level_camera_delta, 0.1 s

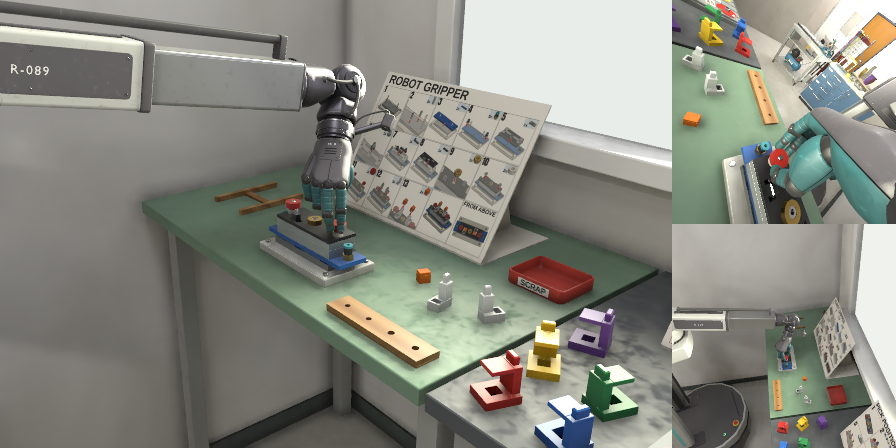R 3 435 1077, 1 100 0, -18 0 -98, 20, tips 14 29 122, 23 64 122, 6 63 123, -8 29 65, -17 31 56. Base. Camera 529, 0 38 93, 100 0 0

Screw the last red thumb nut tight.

R500497501500500501485t502513496i499495499m500491497r500500498l501500500 B500500500
